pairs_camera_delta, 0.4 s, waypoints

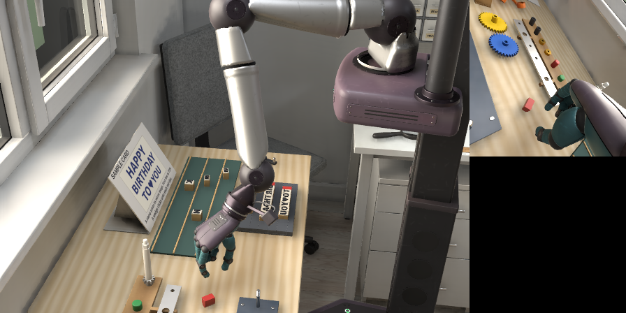R -43 253 1369, 0 86 52, -87 25 -42, 18, tips 15 23 125, 15 70 126, 7 43 74, -10 41 66, -21 39 60. Base. Camera 986, 0 -86 -51

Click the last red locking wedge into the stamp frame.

position x=-17 y=+38 z=-17 rotation rx=-0.1 ry=-0.5 rz=-0.1 grip=-1 thumb thumb_x=-1 thumb_y=+0 thumb_z=+0 index index_x=+0 index_y=+0 index_z=+0 middle middle_x=+0 middle_y=+0 middle_z=+0 ring ring_x=+0 ring_y=+0 ring_z=+0 little little_x=+0 little_y=+0 little_z=+0 | base forward=+0 left=+0 turn_left=+0.0
